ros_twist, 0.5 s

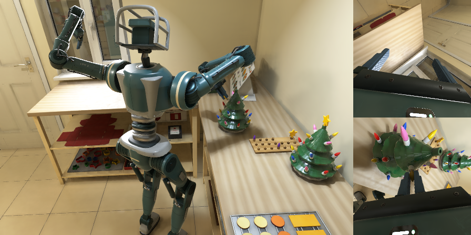R 397 -266 217, 9 -62 -78, -4 -79 61, 11. L 83 632 538, 5 64 -77, -2 77 64, 110. Base. Camera -808 -734 835, 71 49 -51, 54 -84 -5

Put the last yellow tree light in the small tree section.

right_twist: {linear: {x: 0.007, y: -0.009, z: -0.011}, angular: {x: 0.00, y: 0.00, z: 0.00}}
right_gripper: {position: 0.008}
left_twist: {linear: {x: 0.000, y: 0.000, z: 0.000}, angular: {x: 0.00, y: 0.00, z: 0.00}}
left_gripper: {position: 0.110}
cmd_vel: {linear: {x: 0.000, y: 0.000}, angular: {z: 0.000}}
